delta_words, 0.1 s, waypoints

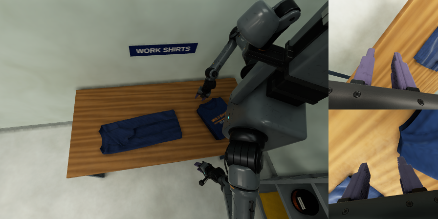R 385 1100 663, -9 100 3, 93 9 -34, 50. L 328 1131 121, -27 91 32, -58 -42 70, 31. Base. Camera 1271, 7 89 44, 100 -8 0

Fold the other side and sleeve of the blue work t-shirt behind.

R left 14 near 2 tipleft 1 L left 4 away 16 ccw 3 tipright 2 B499499501
